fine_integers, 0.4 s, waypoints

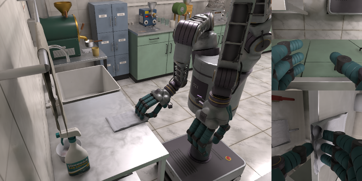R 553 -74 864, 82 0 -57, 57 0 82, 17, tips 0 -23 230, 37 23 234, 0 23 234, -37 23 234. L 449 404 1006, 0 0 -100, -100 0 0, 69, tips 0 50 232, 37 -48 235, 0 -48 235, -37 -48 234. Camera 1034 856 1695, -36 -78 -52, -91 42 0
55285,-7412,86385,16391,16391,8573,1730,0,-2280,23028,3685,2276,23394,0,2280,23380,-3685,2256,23392,44875,40400,100615,22243,-22166,-29,6949,0,5021,23203,3685,-4787,23455,0,-4758,23472,-3685,-4763,23450

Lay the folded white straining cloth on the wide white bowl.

54802,-7432,86950,16702,16684,8282,740,0,-1841,23229,3685,1649,23465,0,1655,23456,-3685,1630,23463,44881,40392,100612,22247,-22167,-38,6961,0,5012,23194,3685,-4800,23448,0,-4794,23463,-3685,-4759,23441
